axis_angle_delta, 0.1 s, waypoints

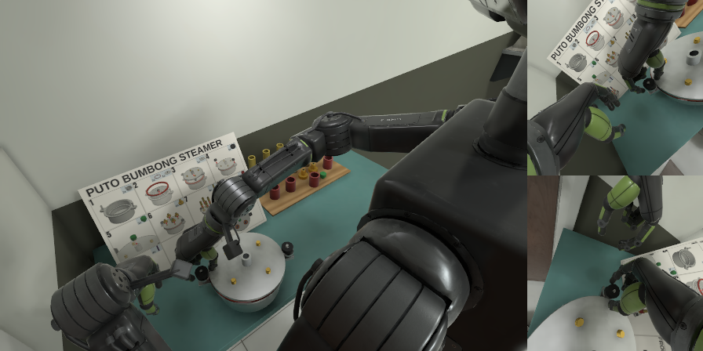R 383 262 927, 0 0 -100, 50 86 0, 17, tips 7 24 125, 23 69 126, 7 43 74, -10 41 66, -20 40 60. L 370 367 971, 0 0 -100, -93 36 0, 36, tips 15 -21 124, 24 -72 125, 7 -72 125, -10 -40 66, -21 -39 60. Base. Camera 11 356 1470, 61 -49 -62, -66 -75 -6

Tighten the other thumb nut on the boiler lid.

right position: -0.1 0.0 0.0; gripper: 0.6; thumb: -1.0 0.9 0.0; index: 1.0 -0.8 0.0; middle: 0.0 0.0 0.0; ring: 0.0 0.0 -0.1; little: -0.1 0.0 -0.1
left position: 0.0 0.0 0.0; gripper: 3.6; thumb: 0.0 0.0 0.0; middle: 0.0 0.0 0.0; ring: 0.0 0.0 0.0; little: 0.0 0.0 0.0
base: 0.0 0.1 0.0
